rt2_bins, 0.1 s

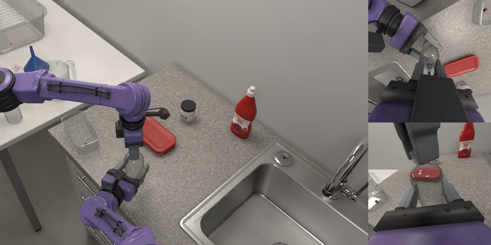R 582 -5 75, 91 37 -17, 38 -93 0, 60. L 573 -9 156, 0 0 -100, 58 81 0, 29. Camera 175 -523 975, 52 44 -73, 71 -70 8

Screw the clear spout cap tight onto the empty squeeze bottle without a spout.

0 128 128 128 128 128 128 119 128 128 128 128 128 128 142
